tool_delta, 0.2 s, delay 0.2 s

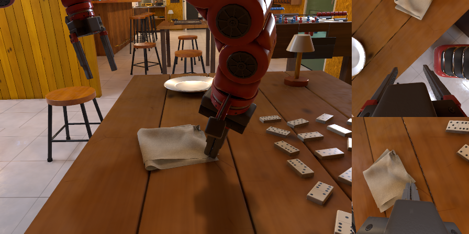R 61 272 480, -15 89 43, 85 34 -42, 2. L -210 169 759, 24 97 -11, -66 8 -75, 70. Camera 289, -1 38 92, 100 3 0

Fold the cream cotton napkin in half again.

R508506503500500500498 L500500500
